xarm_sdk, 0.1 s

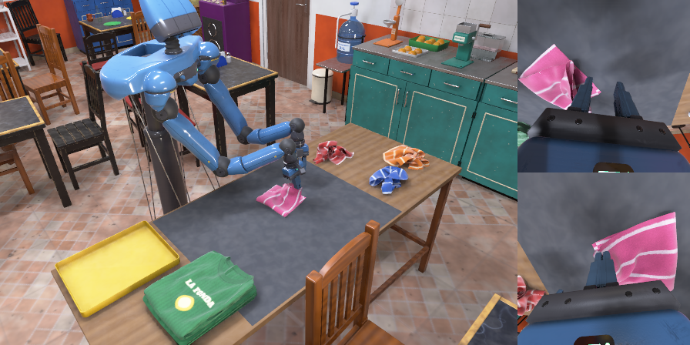R 624 -45 890, 20 10 -98, -50 -85 -19, 2. L 597 89 895, 13 -22 -97, 89 46 1, 40. Base. Camera 989 -1508 1981, -30 78 -56, 94 34 -3
right.set_servo_cartesian([623.9, -44.7, 890.0, -169.1, -6.8, -31.8])
right.set_gripper_position(17)
left.set_servo_cartesian([597.1, 89.3, 894.8, 179.2, 14.7, 117.4])
left.set_gripper_position(362)
base.move(0.0, 0.0, 0.0)

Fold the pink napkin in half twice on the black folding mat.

right.set_servo_cartesian([616.1, -62.5, 917.5, -166.6, -9.3, -32.6])
right.set_gripper_position(50)
left.set_servo_cartesian([604.5, 81.2, 893.5, 176.6, 13.9, 109.8])
base.move(0.1, -0.2, 0.0)
